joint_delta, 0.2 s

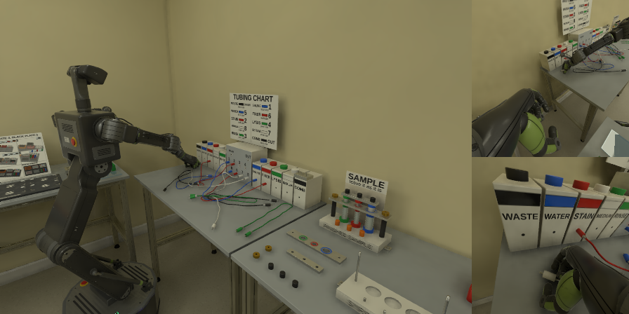R joints 69 7 -97 56 30 -65 131, 667 -55 847, 34 27 -90, 62 -78 0, 17, tips 17 24 106, 17 69 108, 6 43 74, -10 41 66, -21 39 60. L joints 68 82 -63 90 125 -72 -24, 423 377 1069, -25 -36 -90, -82 57 0, 17, tips 17 -25 106, 17 -70 108, 6 -43 74, -10 -41 66, -21 -39 60. Torso joints 472. Base. Camera -568 -1357 1445, 77 57 -28, 59 -81 -1

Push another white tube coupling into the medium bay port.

R508497481497512505509501t500500501i500500500m500500499r500500500l500500500 L500499500499500499500501t500500500m500500500r500500500l500500500 B500500500
